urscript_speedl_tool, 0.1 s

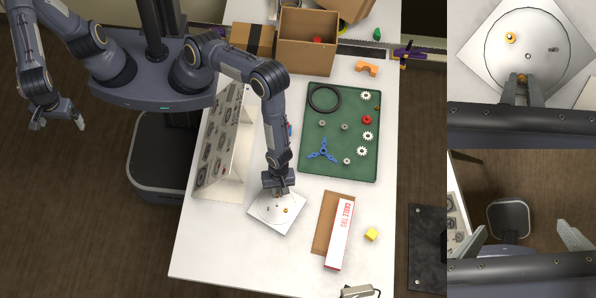R -537 1353 766, 0 100 0, -99 0 13, 110. L 126 1756 690, 2 98 -21, -99 -1 -12, 14. Base. Camera 1792, -3 90 44, 100 4 0

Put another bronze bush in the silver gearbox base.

speedl(in_tool([0.000, 0.000, 0.000, 0.00, 0.00, 0.00]), a=5) # right
rq_move(0) # right
speedl(in_tool([0.000, 0.000, 0.000, 0.00, 0.00, 0.00]), a=5) # left
rq_move(188) # left
set_base([0.000, 0.000, 0.00])
